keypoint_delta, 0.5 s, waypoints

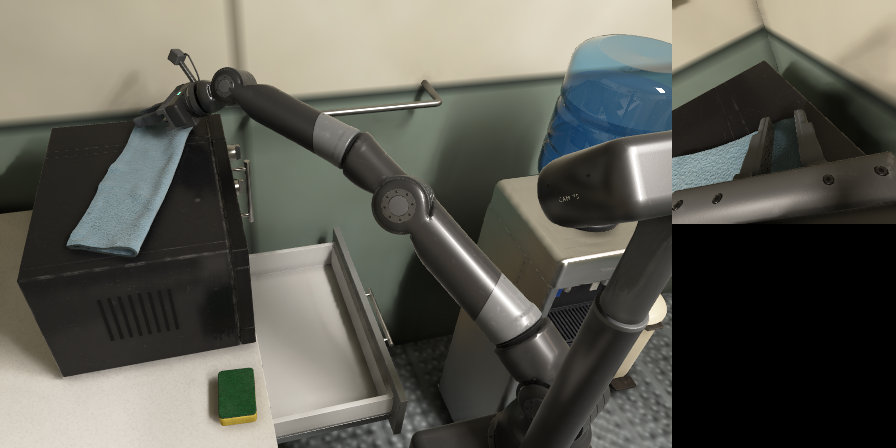R -376 609 1030, -90 42 15, 17 0 99, 26. Camera 1824, 3 65 76, 100 -4 0

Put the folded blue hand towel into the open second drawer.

R590345409523539489519538489
